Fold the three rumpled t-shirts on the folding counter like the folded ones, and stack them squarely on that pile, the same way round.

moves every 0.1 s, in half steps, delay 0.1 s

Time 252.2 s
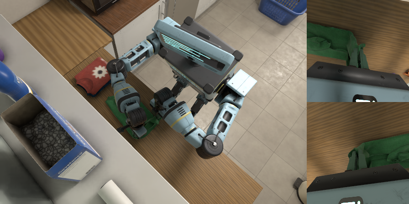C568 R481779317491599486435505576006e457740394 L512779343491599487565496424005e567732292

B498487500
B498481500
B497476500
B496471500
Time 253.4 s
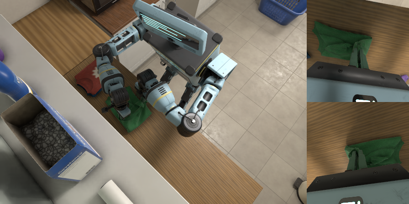C568 R459779344491599486435505576006e435740421 L490779370491599487565496424005e545732319

B497477500
B498482500
B499488500
B499494500
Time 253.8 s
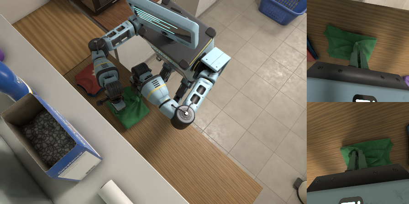C568 R453779352491599486435505576006e429740429 L483779378491599487564496424005e538732327

hold
hold
hold
hold
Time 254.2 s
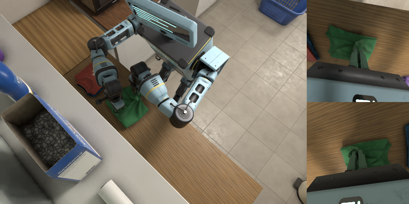C568 R452779353491599486435505576006e428740430 L483779379491599487564496424005e538732328

hold
hold
hold
R497506505498500496500 L497506505497500498500
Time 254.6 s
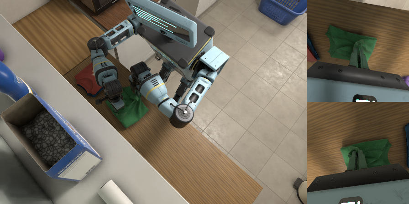C568 R452779353491599486435505576006e428740430 L483779379491599487564496424005e538732328

R492514514494500494500 L493514512494500494500
R486522522492500490500 L487522520492500490500
R484528525491498488500 L484528525490500489500e458488533
R484532525490498486500 L484530525489498488500e457476539
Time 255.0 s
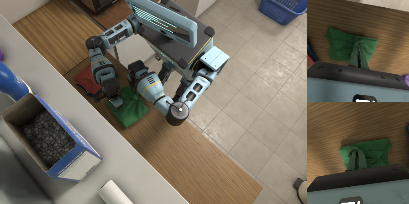C568 R450782356496598482436511576006e424743435 L481782382496598483564489424005e533733331

R484530525490500486500 L484530525489498488500
R484532525489500488500 L484532525491500488500
R482534524490500489500 L482532524492500490500
R482532524494500491500 L481530523493500493500
